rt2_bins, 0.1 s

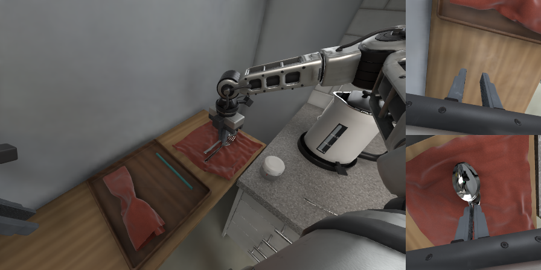R 444 -242 42, 0 0 -100, -94 -33 0, 5. L 329 258 112, 5 -12 -99, -92 -40 0, 26. Base. Head -22 45. Camera 115 -31 442, 66 -27 -71, -37 -93 0

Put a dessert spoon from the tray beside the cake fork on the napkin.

0 128 128 126 128 128 128 255 128 128 128 128 128 128 195 128 128 128 128 128
